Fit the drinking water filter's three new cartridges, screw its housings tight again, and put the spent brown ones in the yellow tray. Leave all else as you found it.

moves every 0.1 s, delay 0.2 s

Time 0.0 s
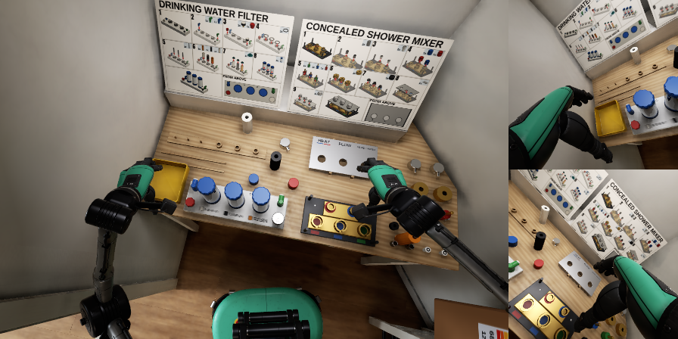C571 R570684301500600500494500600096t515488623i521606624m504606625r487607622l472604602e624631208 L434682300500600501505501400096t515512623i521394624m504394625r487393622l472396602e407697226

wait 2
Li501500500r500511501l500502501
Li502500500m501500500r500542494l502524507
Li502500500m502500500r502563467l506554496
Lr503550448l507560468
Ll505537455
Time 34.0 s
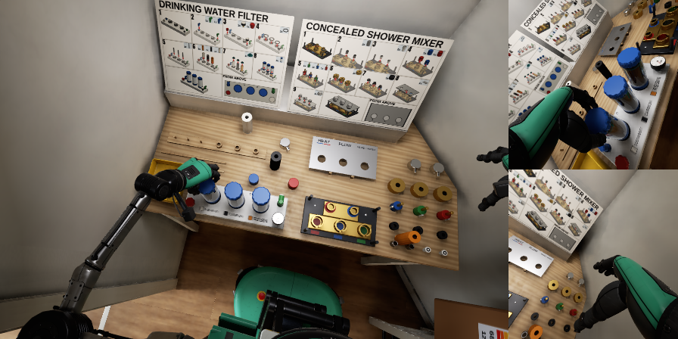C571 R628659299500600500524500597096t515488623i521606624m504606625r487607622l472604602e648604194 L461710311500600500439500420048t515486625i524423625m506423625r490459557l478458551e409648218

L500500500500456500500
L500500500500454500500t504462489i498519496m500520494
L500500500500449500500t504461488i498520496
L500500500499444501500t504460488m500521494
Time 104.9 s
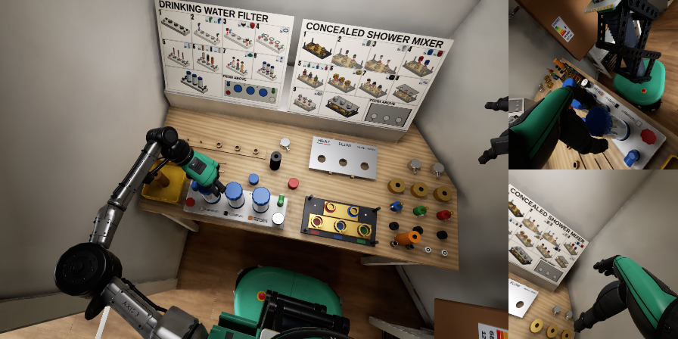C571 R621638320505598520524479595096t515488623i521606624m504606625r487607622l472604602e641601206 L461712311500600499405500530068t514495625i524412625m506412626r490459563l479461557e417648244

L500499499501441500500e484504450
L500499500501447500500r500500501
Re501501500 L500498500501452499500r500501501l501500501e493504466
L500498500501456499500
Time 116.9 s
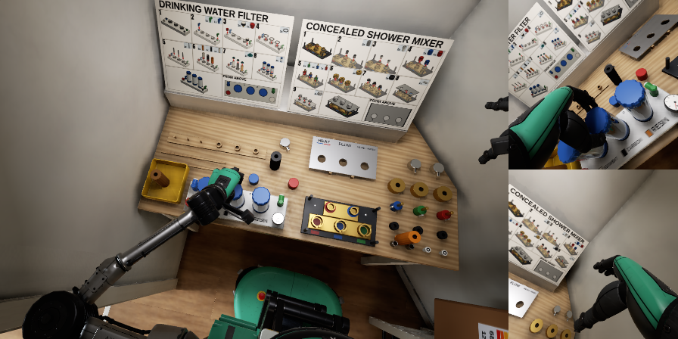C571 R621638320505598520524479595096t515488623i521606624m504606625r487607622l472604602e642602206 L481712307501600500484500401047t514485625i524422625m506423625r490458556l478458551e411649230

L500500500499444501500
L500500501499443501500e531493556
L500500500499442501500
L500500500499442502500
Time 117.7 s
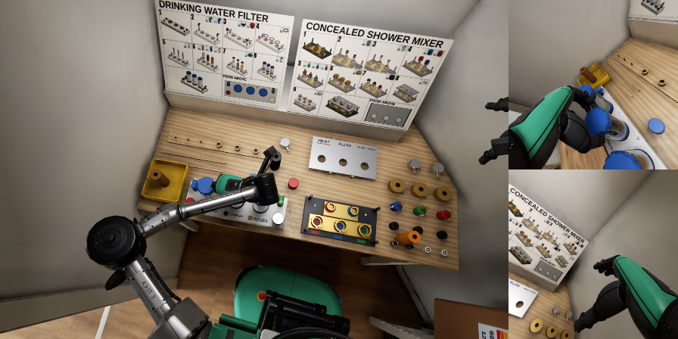C571 R621638320505598520524479595096t515488623i521606624m504606625r487607622l472604602e642601206 L482711306500600502599500490047t512485624i524423625m506423625r490458556l478458551e433649264

hold
hold
hold
Lt505473494i499513498m500513497
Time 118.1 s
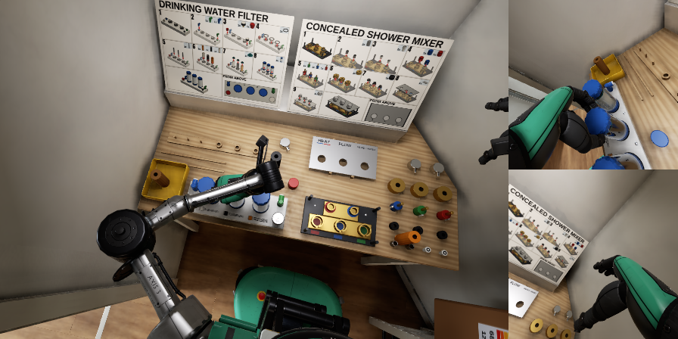C571 R621638320505598520524479595096t515488623i521606624m504606625r487607622l472604602e642601206 L482711306500600502600500499047t513485624i524423625m506423625r490457556l478458551e435650266

L500500501499502500500t501492499i500504499m500504499
L500500501499505500500t500501500i500499500m500499500e500496500
L501500501499509500500t500501500i500499500m500499500
L500500500499519501500t500501500i500498500m500498500
L500500500499530500500t500502500i500498500m500498500
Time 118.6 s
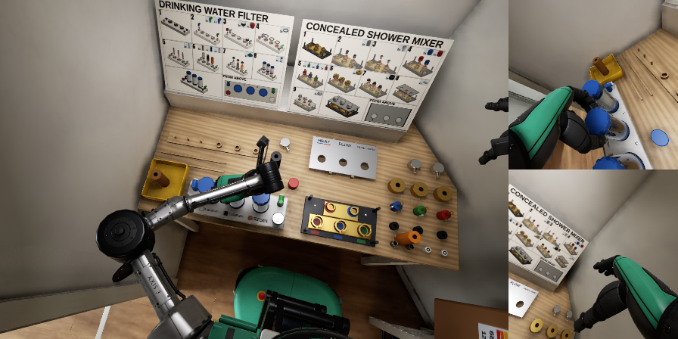C571 R621638320505598520524479595096t515488623i521606624m504606625r487607622l472604602e642601206 L482711306500600501600500494051t513488624i524421625m506422625r490457556l478458551e434649266

L500500500499543500500t500506500i500494500m500494500r500501502l500501501
L500499500500554500500t501509500i500491500m501489500r500503503l500501504
L500499499500559500500t501505500i500494500m501493500r500502506l500501503
L500500499500560500500t501501500i500498500m500498500r500500504l501501505
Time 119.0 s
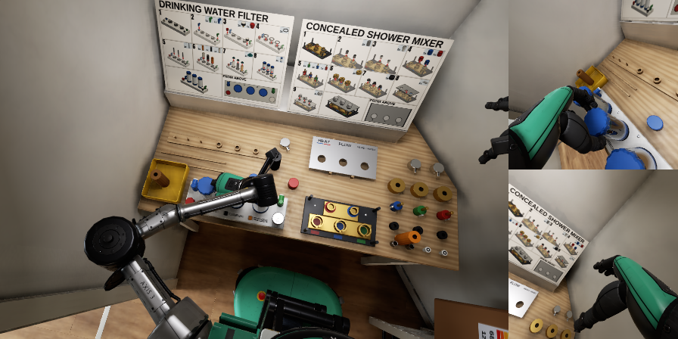C571 R621639320505598520524479595096t515488623i521606624m504606625r487607622l472604602e642601206 L482712307500600500584500446060t513492624i524416626m506417625r490458557l478459552e425648256

L499500499500559500500r500500503
L499499499501557499500r500500502l500500503
L500499500501552499500t501499500r500500502l500500502
L500500500500546499500r500500502
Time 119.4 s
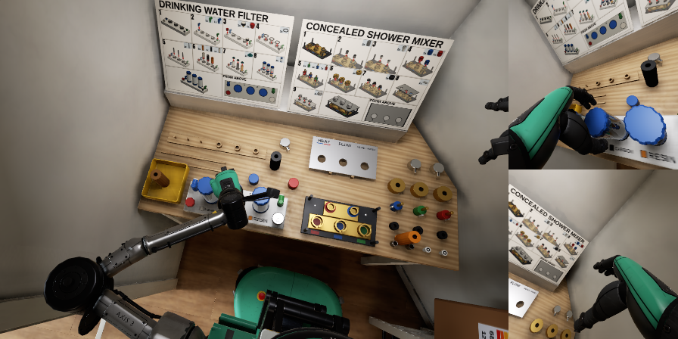C571 R621638320505598520524479595096t515488623i521606624m504606625r487607622l472604602e642601206 L482711307499600500501500400067t514495624i524412626m506412626r490459563l478460557e413649235

L500500501500543499500r500500502
L499500501500542498500r500500502l501500501
L499500501500541498500
L499499501500542499500l501501501
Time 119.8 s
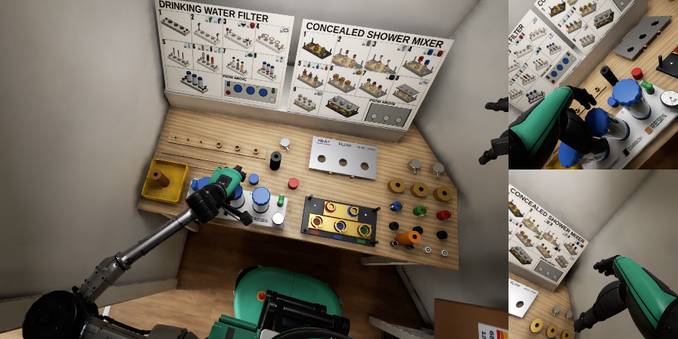C571 R621638320505598520524479595096t515488623i521606624m504606625r487607622l472604602e642601206 L482711307499600500446500416067t515494624i524412626m506412626r490459565l478460559e411648227

L500499500499544499500
L501499500499545499500
L501500500499549499500e513499535
L501500500499555500500
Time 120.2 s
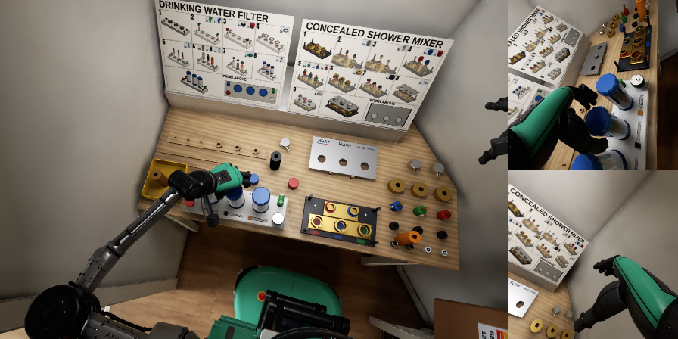C571 R621638320505598520524479595096t515488623i521606624m504606625r487607622l472604602e642601206 L482711307500600500406500465067t515494624i524412626m506412626r490459566l479461560e413648235

L501499500499559500500e526495548
L501501499499560500500
L501498500499560500500
L501499499499560501500e534497538
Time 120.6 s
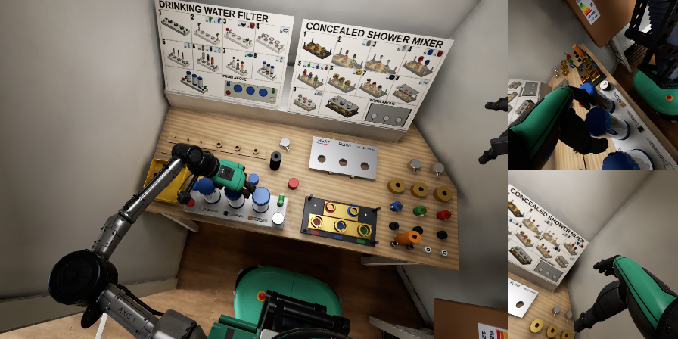C571 R621639320505598520524479595096t515488623i521606624m504606625r487607622l472604602e642601206 L482712307500600500410500544067t515494624i524412626m506412626r490459566l479461560e423647253

L500499500499560501500
L500499500499560501500e532495528
L500499499499552501500
L500499499500540502500
